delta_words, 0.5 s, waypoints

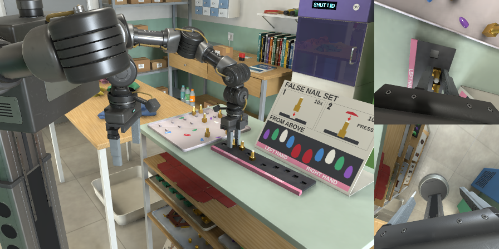R -154 392 738, 0 100 0, -23 0 -97, 110. L 183 608 1191, 0 100 0, 78 0 63, 28. Base. Camera 1489, 0 40 92, 100 1 0

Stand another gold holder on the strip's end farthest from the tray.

R right 0 L left 35 up 57 away 29 open 6 B500500500
